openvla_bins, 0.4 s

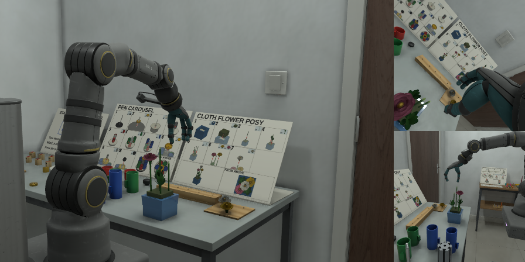R -55 23 1376, -2 99 16, 57 -12 81, 50, tips 13 8 105, 18 70 106, 3 71 105. Base. Camera 491, 2 -99 -16

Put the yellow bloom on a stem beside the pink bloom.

193 152 139 129 157 133 160 128 128 128 128 128 128 128 128 128 128 128 128
